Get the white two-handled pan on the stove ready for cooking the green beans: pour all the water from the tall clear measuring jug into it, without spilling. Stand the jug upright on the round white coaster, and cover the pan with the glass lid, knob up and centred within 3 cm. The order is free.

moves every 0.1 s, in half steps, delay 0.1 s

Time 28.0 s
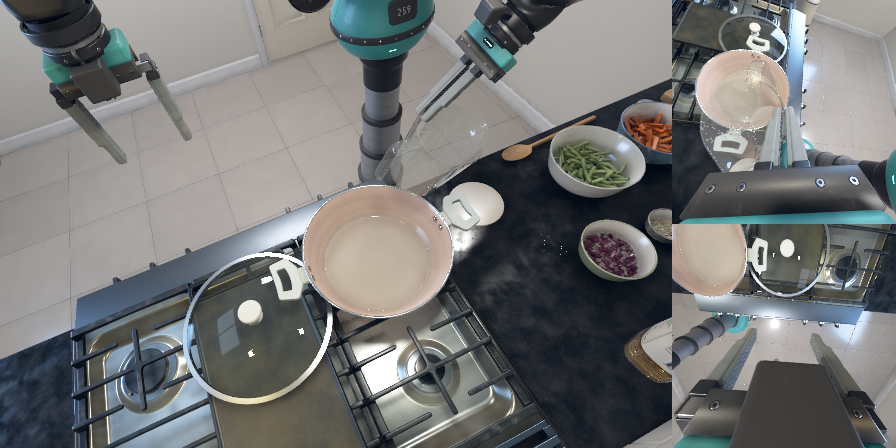C557 R429583341499600500409499459080e421542406 L529606375438575479448480583005e618575432

L593534556474516472500
L595536546482516481500
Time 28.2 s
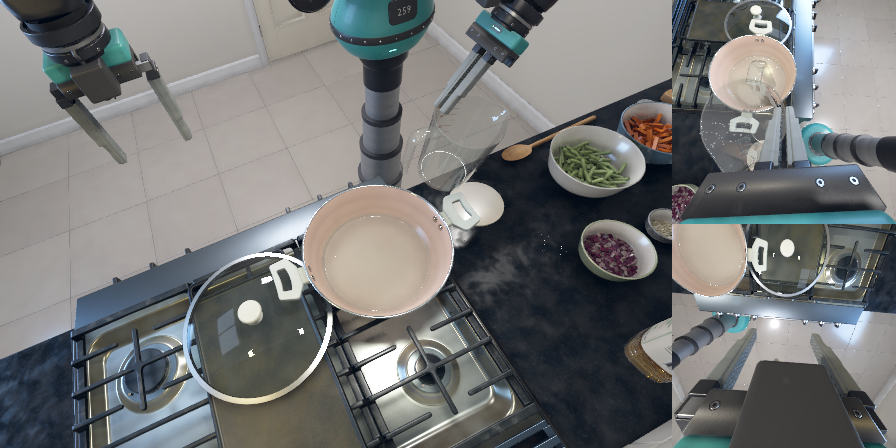C557 R429583341499600500409499459080e421542406 L539610381446580473451497587005e624574442

L584546533490512489500
L565558519497508495500
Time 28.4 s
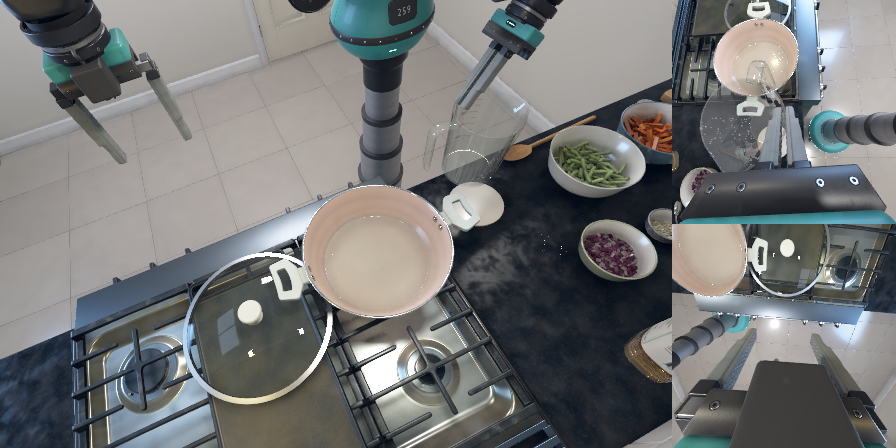C557 R429583341499600500409499459080e421542406 L549614386449581471456505590005e628577452

L539574510499506498500
L520588503
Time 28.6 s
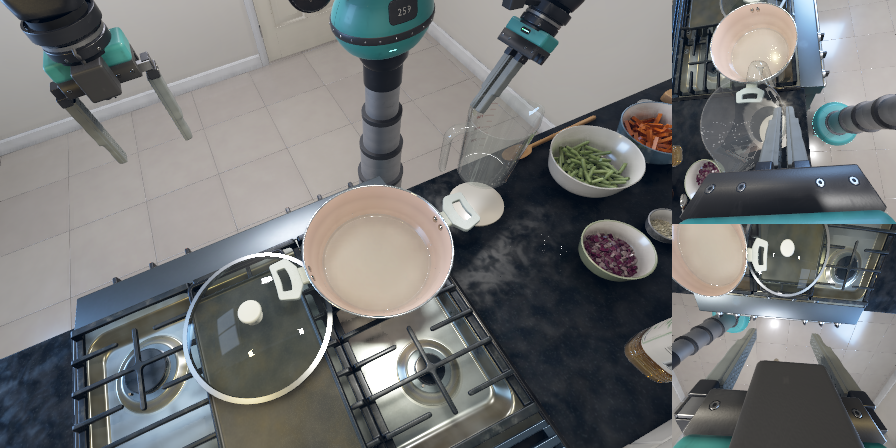C557 R429583341499600500409499459080e421542406 L555621388449581472459506591005e629581456

L506588502
L502582501
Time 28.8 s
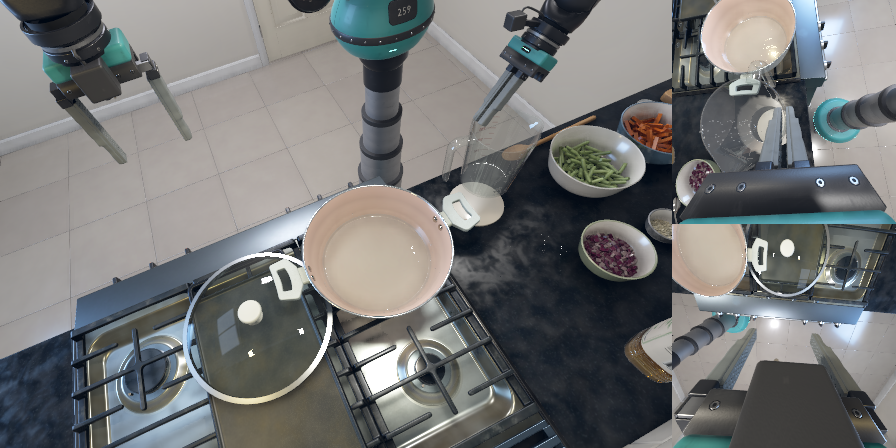C557 R429583341499600500409499459080e421542406 L556629388449581472460506591005e629583457

L500568500
L500554500
